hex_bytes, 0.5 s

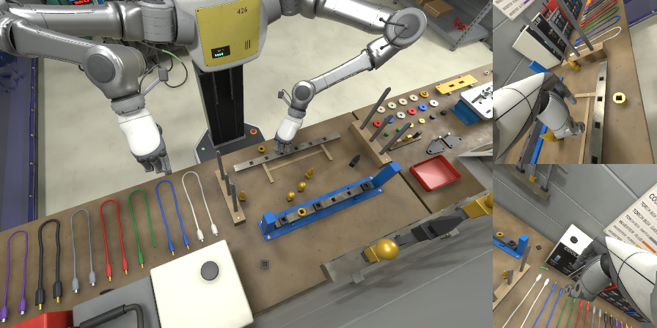R -201 523 288, 0 100 0, 37 0 -93, 22, tips 14 24 134, 16 78 135, 6 46 80, -11 44 71. L 142 826 521, 8 99 -6, 54 0 84, 27, tips 14 -21 134, 16 -81 136, 7 -47 80, -11 -43 71. Base. Camera 1727, 0 88 47, 100 0 0

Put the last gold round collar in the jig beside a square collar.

7FC803802800800800CA8800800800800800800800800800800800800BBC7A794A80990FAC8BD7800800800800800800800800800800800800800800800
